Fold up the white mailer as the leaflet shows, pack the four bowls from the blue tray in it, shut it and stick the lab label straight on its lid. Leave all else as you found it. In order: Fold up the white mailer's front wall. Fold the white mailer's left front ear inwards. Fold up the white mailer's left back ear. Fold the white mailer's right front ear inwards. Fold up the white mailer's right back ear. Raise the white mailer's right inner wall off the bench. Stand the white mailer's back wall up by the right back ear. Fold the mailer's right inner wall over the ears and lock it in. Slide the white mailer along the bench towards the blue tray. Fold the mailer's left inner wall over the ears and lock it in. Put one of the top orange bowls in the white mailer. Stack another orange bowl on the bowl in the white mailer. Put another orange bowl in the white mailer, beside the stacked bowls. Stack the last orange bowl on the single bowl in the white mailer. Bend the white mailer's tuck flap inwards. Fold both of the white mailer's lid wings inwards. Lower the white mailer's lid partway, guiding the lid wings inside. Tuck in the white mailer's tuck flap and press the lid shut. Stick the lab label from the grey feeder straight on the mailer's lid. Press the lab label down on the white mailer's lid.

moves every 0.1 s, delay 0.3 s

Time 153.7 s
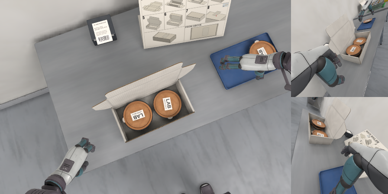C579 R606734329497600501405497532119t522475645i530641647m506642647e721682252 L439721235510599505473507404037t521471653i530413655m506413654e428671096

R557514543500503499500
R542533533
R526550521e493513503
R512539509
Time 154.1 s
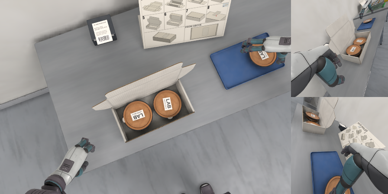C579 R631737349496600501406496535119t522475645i530641647m506642647e723683251 L439721235510599505473507404037t521471653i530413655m506413654e428671096

R503514503501501499500
hold
hold
hold
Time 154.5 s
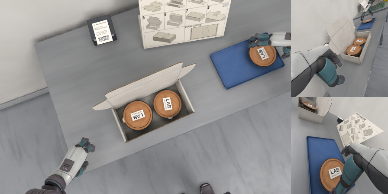C579 R641752357497600500407497536119t522475645i530641647m506642647e721687252 L439722235510599504473507404037t521471653i530413655m506413654e428671096

hold
R499513499t500496497i500503497m500504497
R498525497t500495498i500504497
R498531497t499496498
